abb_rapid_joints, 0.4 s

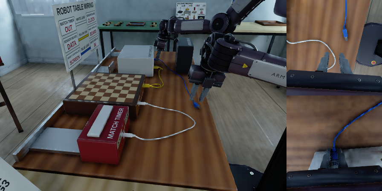R joints 29 13 42 56 7 -76 126, 532 -552 824, 22 -1 -98, -5 100 -2, 14. L joints -7 2 -26 109 -64 -88 4, 345 -1 866, 17 -14 -97, -98 -9 -16, 26. Torso joints 822. Base. Camera 459 613 1216, 12 -86 -50, -99 -14 -1
T_ROB_R: MoveAbsJ [28.8,13.1,42.1,56.0,7.2,-76.2,126.2], vmax, fine, tool0;
T_ROB_R: g_MoveTo 13.8;
T_ROB_L: MoveAbsJ [-7.1,1.8,-25.5,109.0,-64.4,-88.1,4.3], vmax, fine, tool0;
T_ROB_L: g_MoveTo 25.8;
Set_torso [822.3];
Set_base [0.0,0.0,0.0];

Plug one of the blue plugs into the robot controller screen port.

T_ROB_R: g_MoveTo 27.5;
Set_base [0.2,-0.1,0.0];
